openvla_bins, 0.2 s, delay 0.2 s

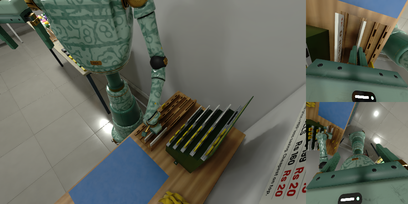R -381 -181 439, 3 57 82, -100 -1 4, 110. L -1 189 909, 3 57 82, -72 -56 41, 5. Base. Camera 959, -3 -57 -82

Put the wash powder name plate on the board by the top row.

128 128 128 128 128 128 255 128 124 122 128 128 128 0 128 128 128
